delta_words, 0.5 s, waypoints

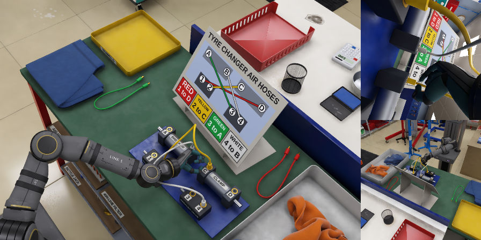R 128 1220 740, 89 44 -10, 20 -19 96, 4, tips 14 27 91, 15 51 92, 5 37 62. Base. Camera 1315, 3 80 61, 100 -4 0

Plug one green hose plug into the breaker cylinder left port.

R right 2 near 15 tipnear 1 cw 5 tipright 2 close 3t500502499i500499500m500500501 B500500500
